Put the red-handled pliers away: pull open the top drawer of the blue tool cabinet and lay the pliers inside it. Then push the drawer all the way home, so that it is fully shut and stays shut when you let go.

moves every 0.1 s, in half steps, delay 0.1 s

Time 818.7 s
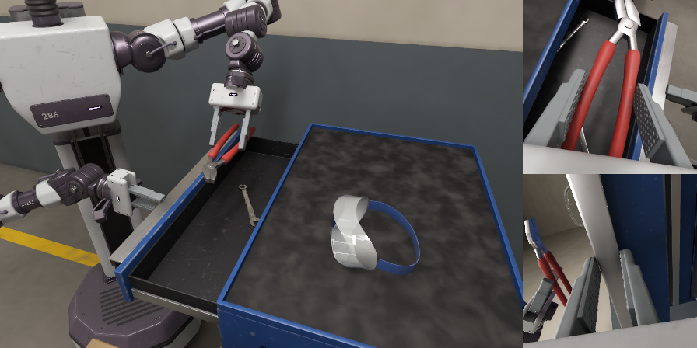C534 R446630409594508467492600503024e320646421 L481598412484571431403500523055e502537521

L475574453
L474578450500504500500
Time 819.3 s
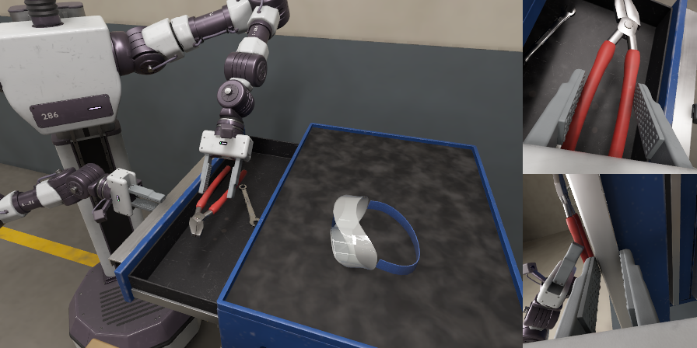C534 R446630409594508467492600503024e320646422 L475620398481571432404500526055e506534497

L484572474498502499500
L490564483
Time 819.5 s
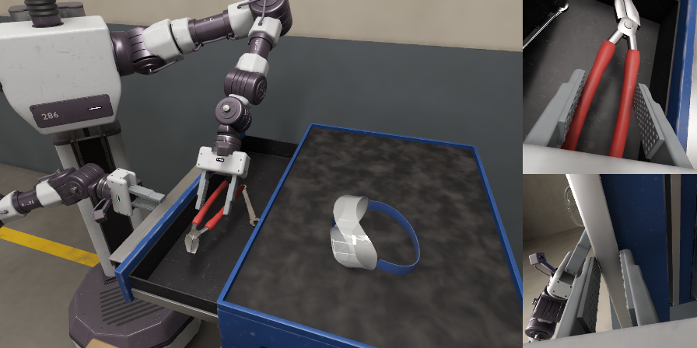C534 R446630409594508467492600503024e320646422 L473630394481571432404500527055e507539485

L495556494e500524448
L497546500500500500500e496518453
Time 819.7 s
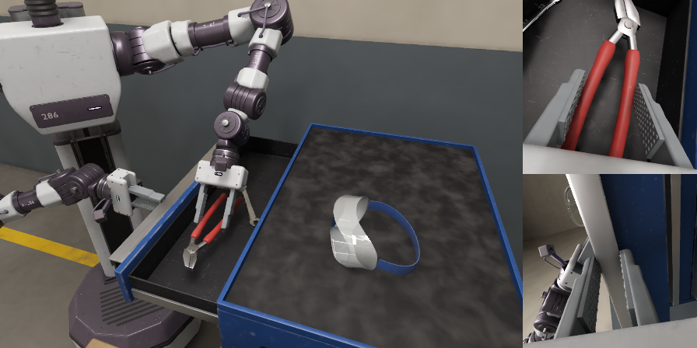C534 R446630409594508467492600503024e320646422 L472636392480571432404500528055e507542480

L499538502
L498526503
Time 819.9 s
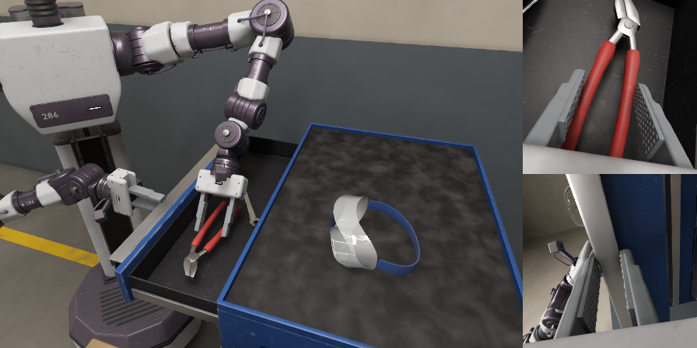C534 R446630409594508467492600503024e320646422 L472640392480571432404500528055e507543478

L498516503
hold
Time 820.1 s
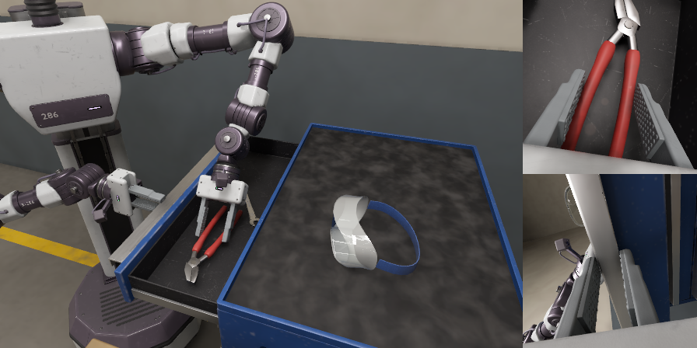C534 R446630409594508467492600503024e320646422 L472644392480571432404500528055e507545476

hold
L497502500500500500519
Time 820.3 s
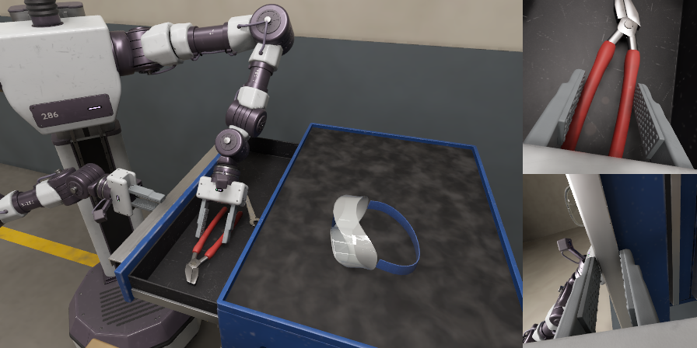C534 R446630409594508467492600503024e320646421 L472644392481571432404500528055e507545476

hold
hold
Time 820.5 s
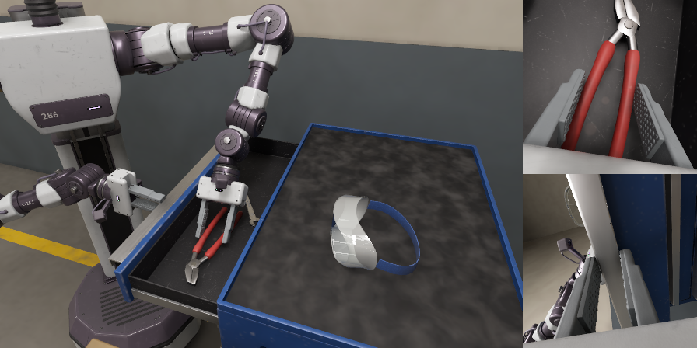C534 R446630409594508467492600503024e320646421 L472644392481571432404501528055e507545476

hold
hold
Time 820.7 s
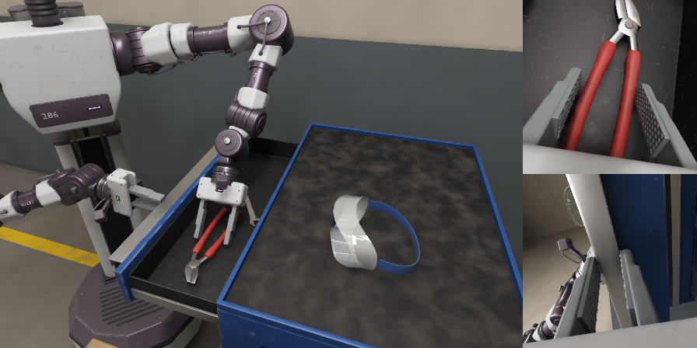C534 R446630409594508467492600503024e320646421 L472644392481571432404500528066e507545476

L500502500
hold
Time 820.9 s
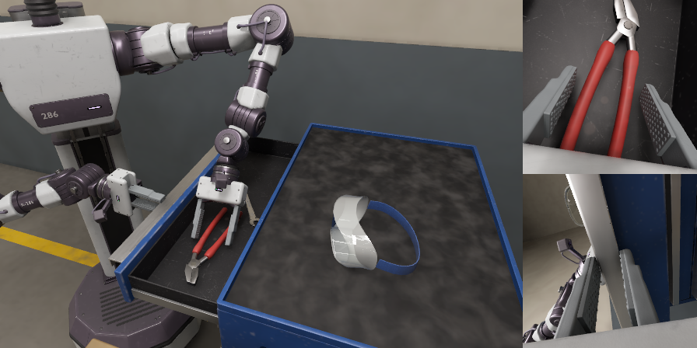C534 R446630409594508467492600503024e320646421 L472644392481571432404500528073e507545476

hold
L499498502
L499474504
L501444508
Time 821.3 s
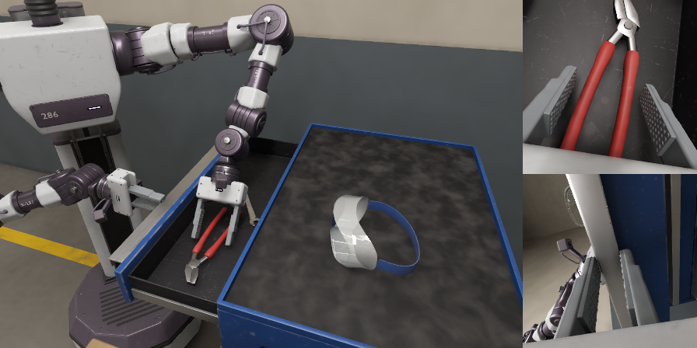C534 R446630409594508467492600503024e320646421 L472644392481571432404500528074e507544477

L501412513
R500498503 L502398518
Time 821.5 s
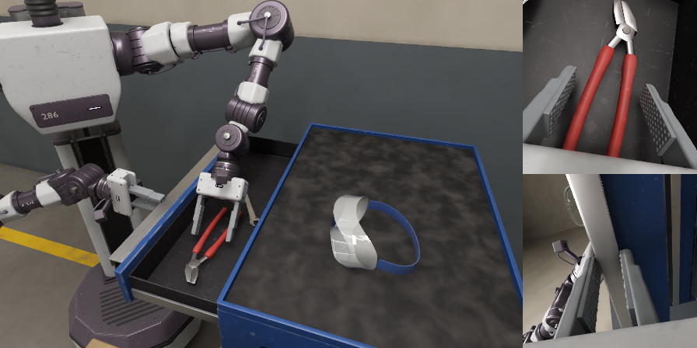C534 R446630409594508467492600503024e320646421 L472637393481571432404500528074e507539482

R507498500 L503388520
R520498497 L506386523
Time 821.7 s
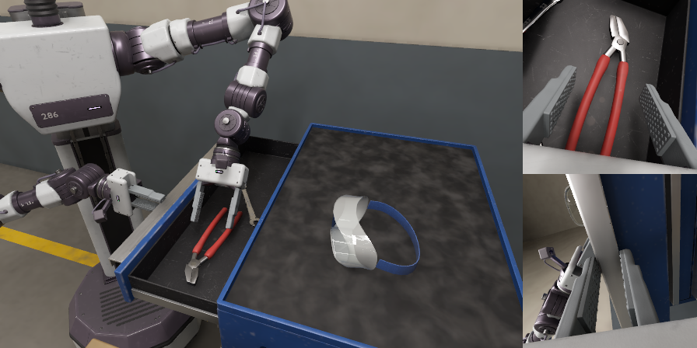C534 R446630409594508467492600503024e320646421 L473627395481570432404500528074e506533489

R536498491 L506394526
R550498484 L508402527
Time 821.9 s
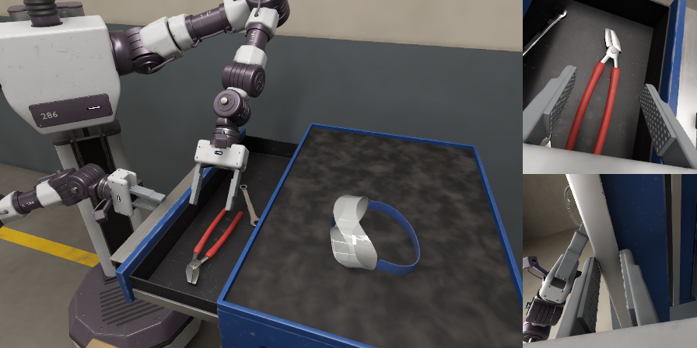C534 R447630409594508467492600503024e321646421 L473619396481570432404501528074e505530492

R565498480e561490472 L508416527e476458559
R576498475e572488470 L507426525
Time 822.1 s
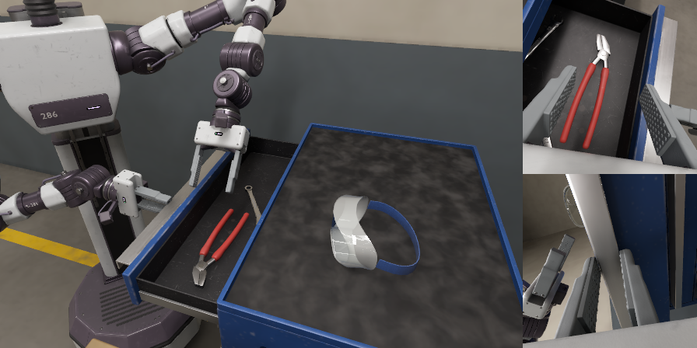C534 R453630406594508467492600503024e329645418 L474607400481570432404500528074e501524503

R586498472e580484473 L504436522
R590498470e584482478 L503448520
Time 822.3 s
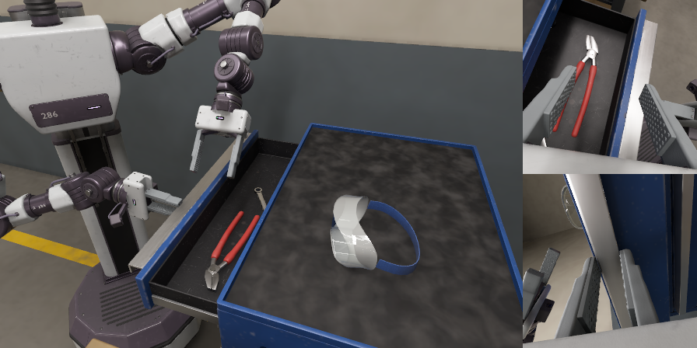C534 R459630404594508467492600503024e332644417 L475602401481570432404500528074e500522505

R588498472e581478481 L501468513
R583498473e578476484
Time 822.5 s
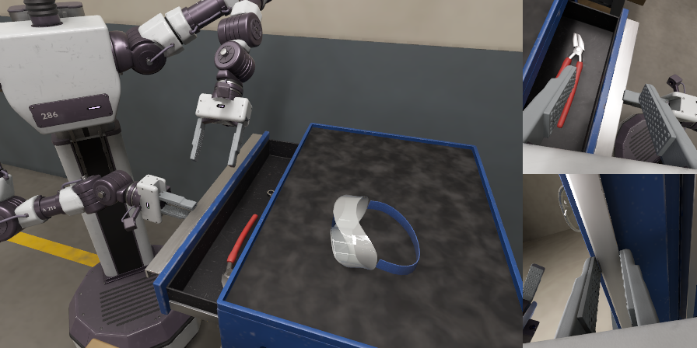C534 R470630401594508467492600503024e345642414 L475595404481570432404500528074e498520510

R576498475
R569498478
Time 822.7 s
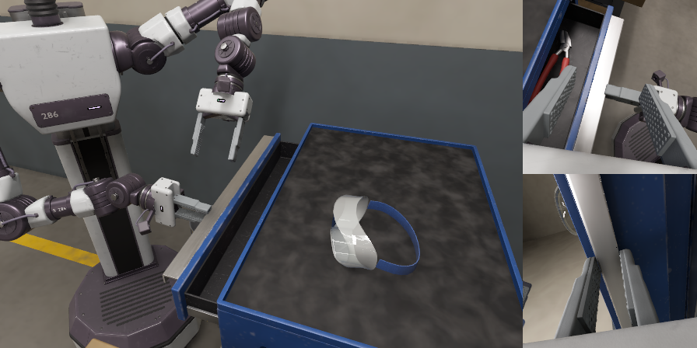C534 R479630398594508467492600503024e352639412 L475595404481571432404500528074e498519510

R563498480 L499498502
R557498481
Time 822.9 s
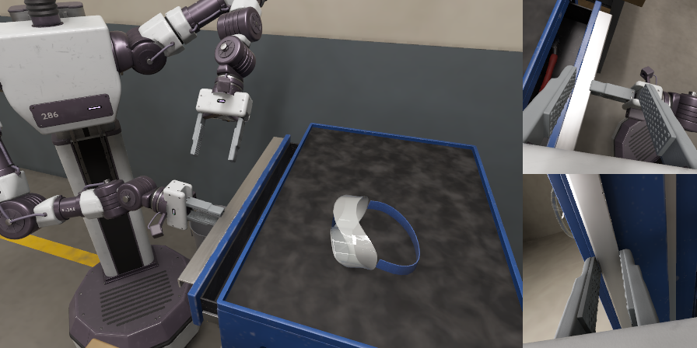C534 R486630395594508467492600503024e357637412 L475595404481571432404500528074e498519510

R549498486
R544498487
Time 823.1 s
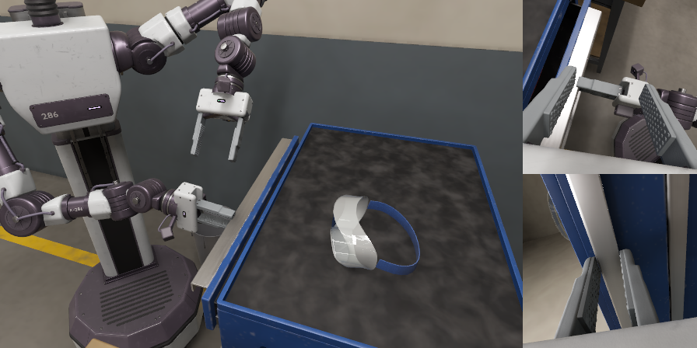C534 R490630394594508467492600503024e360636412 L475595404481571432404500528074e498519510

R537498489
R530498492
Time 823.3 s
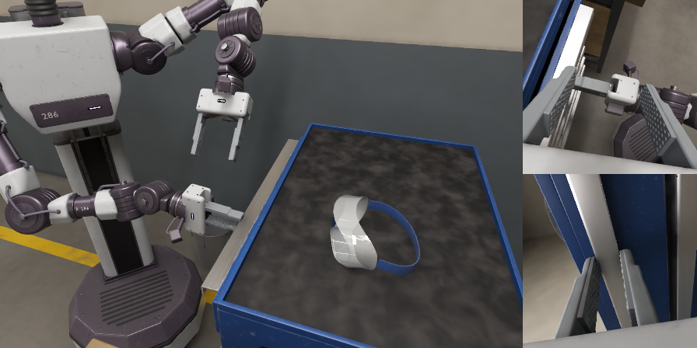C534 R496630392594508467492600503024e366633412 L475595404481571432404500528074e498519510

R521498495
R512498496
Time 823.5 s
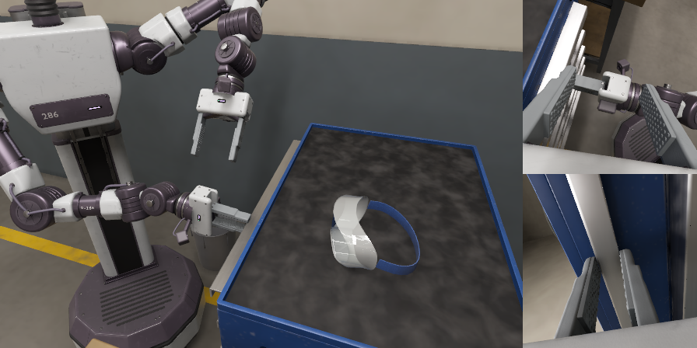C534 R498630391594508467492600503024e367632412 L476595404480571432404500528074e498519510

R508498499
hold
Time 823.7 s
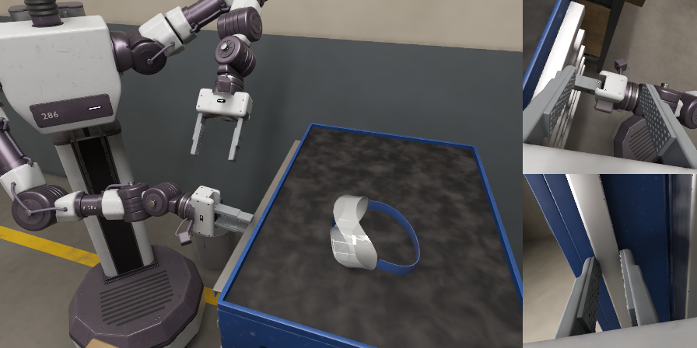C534 R499630391594508467492600503024e369632412 L475594404481571432404500528074e498519510

hold
L500500500
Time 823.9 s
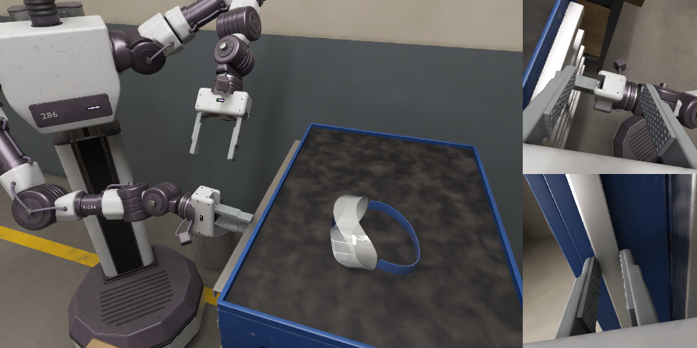C534 R499630391594508467492600503024e368632412 L475595404481571432404500528074e498519510

hold
hold
hold
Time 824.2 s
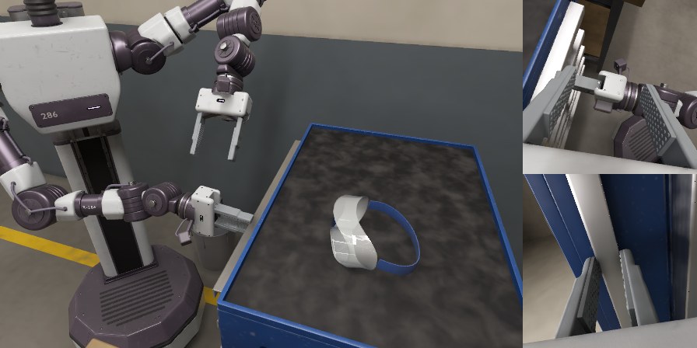C534 R499630391594508467492600503024e369632412 L475595404481571432404500528074e498520510

L503500500
hold
hold
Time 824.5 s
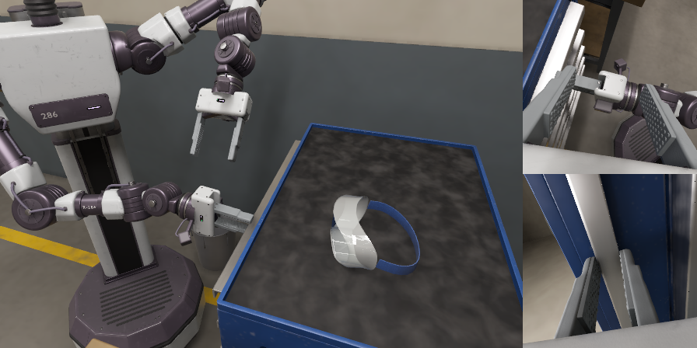C534 R499630391594508467492600503024e368632412 L476595404481571432404500528074e498520510

hold
R508498499500500500523
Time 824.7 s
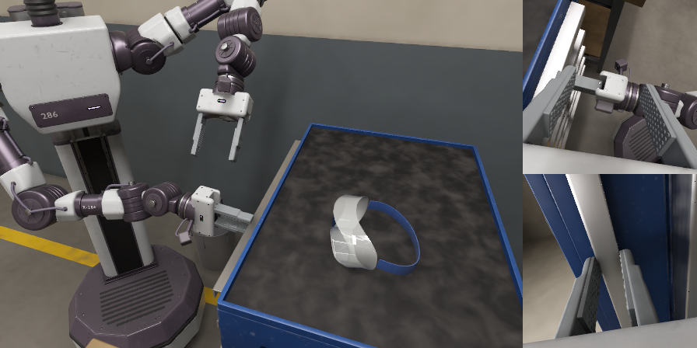C534 R499630391594508467492600503024e368632412 L476595404481571432404500528074e498520510

hold
hold
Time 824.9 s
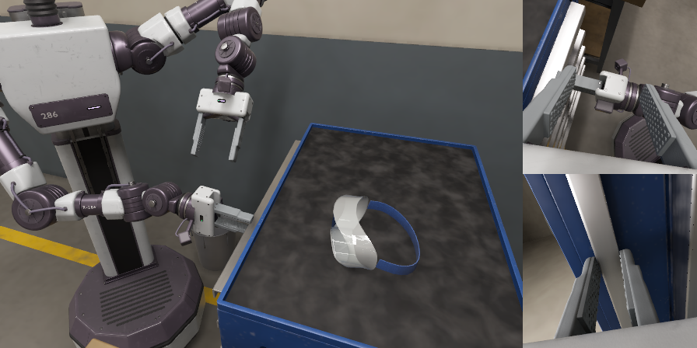C534 R500630391594508468492600503028e370631412 L476595404481571432404500528074e498520510

L496496502
R493494500
